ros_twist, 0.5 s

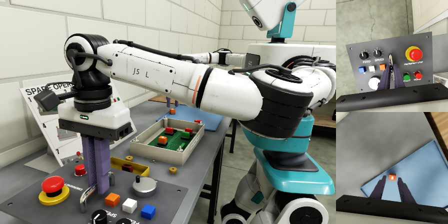R 458 -420 63, 0 0 -100, -84 -54 0, 42. L 516 460 128, 0 0 -100, 97 -26 0, 12. Base. Camera 336 829 407, 11 -95 -30, -99 -13 3

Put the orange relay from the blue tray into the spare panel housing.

right_twist: {linear: {x: -0.001, y: -0.001, z: -0.055}, angular: {x: 0.00, y: -0.01, z: 0.02}}
right_gripper: {position: 0.042}
left_twist: {linear: {x: 0.000, y: 0.000, z: 0.000}, angular: {x: 0.00, y: 0.00, z: 0.00}}
left_gripper: {position: 0.000}
cmd_vel: {linear: {x: 0.000, y: 0.000}, angular: {z: 0.000}}
